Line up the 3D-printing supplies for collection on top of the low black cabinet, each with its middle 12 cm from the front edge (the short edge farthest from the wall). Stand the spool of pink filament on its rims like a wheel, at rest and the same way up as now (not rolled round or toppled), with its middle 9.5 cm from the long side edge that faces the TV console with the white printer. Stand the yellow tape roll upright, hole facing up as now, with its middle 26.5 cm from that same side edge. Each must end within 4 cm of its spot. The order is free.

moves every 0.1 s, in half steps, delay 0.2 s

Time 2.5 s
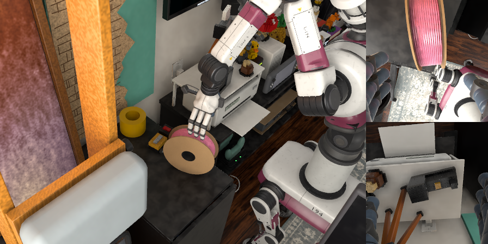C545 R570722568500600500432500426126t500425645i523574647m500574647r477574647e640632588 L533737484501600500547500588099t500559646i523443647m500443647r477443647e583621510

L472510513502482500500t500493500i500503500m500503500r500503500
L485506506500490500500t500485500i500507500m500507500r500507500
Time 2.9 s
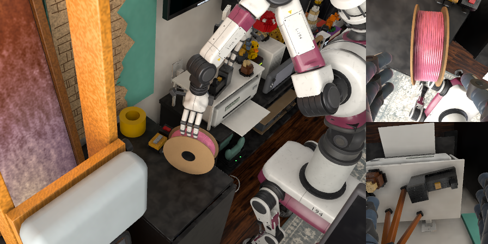C545 R570722568500600500432500426126t500425645i523574647m500574647r477574647e640632588 L526740487501600500531500595091t500555646i523447647m500447647r477447647e577627514

L500500500
hold
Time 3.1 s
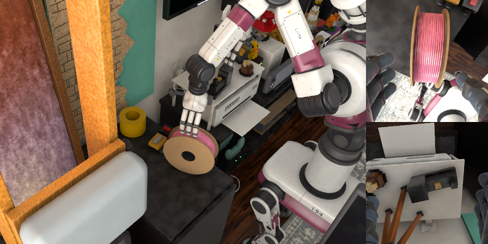C545 R570722568500600500432500426126t500425645i523574647m500574647r477574647e640632588 L525740487500600500530500595083t500550646i523449647m500449647r477449647e577628515

L500504500t500495499i500504499m500504499r500504499
L500516500i500503499m500503499r500503499
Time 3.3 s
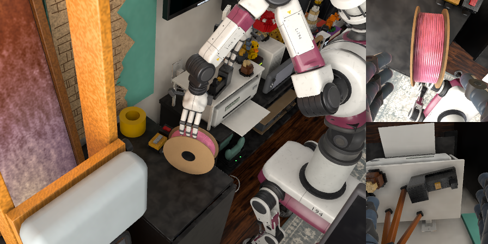C545 R570722568500600500432500426126t500425645i523574647m500574647r477574647e640632588 L525740487500600500530500595093t500555646i523445647m500445647r477445647e577628515

L502534500i500504500m500504500r500504500
L502558500502502500500i500505500m500505500r500505500e463520493
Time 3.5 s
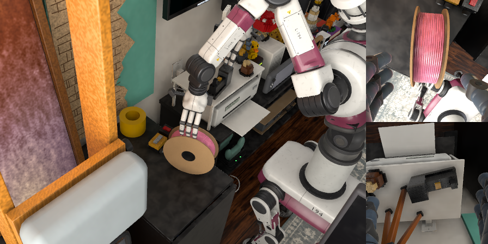C545 R570722568500600500432500426126t500425645i523574647m500574647r477574647e640632588 L525741487500600500531500595089t500554645i523447647m500447647r477447647e577628515

L500576500t500499500i500505500m500505500r500505500
L500580498t500499500i500505500m500505500r500505500
